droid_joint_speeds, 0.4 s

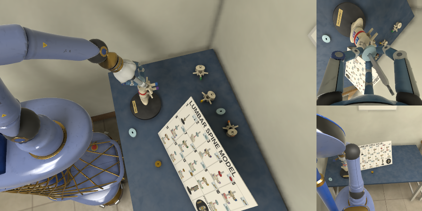R joints 3 7 27 129 -38 23 57, 477 122 252, 46 -1 -89, 89 -3 46, 35, tips 0 -24 146, 24 13 147, -22 11 146. Torso joints 511. Base. Camera 457 -347 1001, 8 41 -91, 97 -25 -3

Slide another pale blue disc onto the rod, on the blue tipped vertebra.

[-0.16, 0.13, -0.15, 0.07, -0.44, -0.12, 0.46, 0.86, 0.000, -0.008, 0.003, 0.008, 0.007, 0.004, -0.004, 0.002, 0.002, 0.000, 0.000, 0.000, 0.000]
